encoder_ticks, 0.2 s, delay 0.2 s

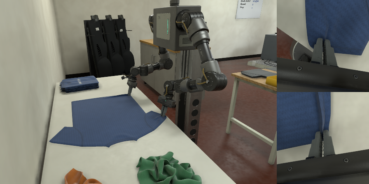R joints -19 0 -12 109 25 -74 -14, 333 -225 816, 27 0 -96, 1 -100 0, 5. L joints -2 43 -72 118 15 -73 93, 226 225 818, 26 1 -97, 49 -86 13, 4. Torso joints 928. Base. Camera 746 1288 1446, -29 -88 -36, -95 32 -2
1832,2052,1910,3292,2328,1205,1890,5,2024,2540,1230,3396,2221,1223,3102,4,928,0,0,2048

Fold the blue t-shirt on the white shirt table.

1835,2053,1899,3284,2336,1209,1893,5,2023,2540,1232,3396,2218,1222,3103,6,928,0,0,2048
